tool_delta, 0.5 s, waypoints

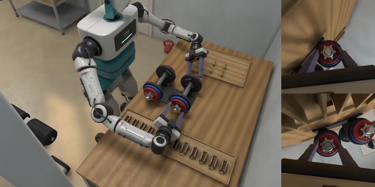R 166 902 662, 39 23 89, -76 -47 45, 70. L 304 902 897, -13 38 -92, 62 -69 -37, 70. Base. Camera 988, -1 76 65, 100 1 0

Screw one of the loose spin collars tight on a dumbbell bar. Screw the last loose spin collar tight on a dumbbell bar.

R501499499517500438500 L500501499534500445500 B500500500
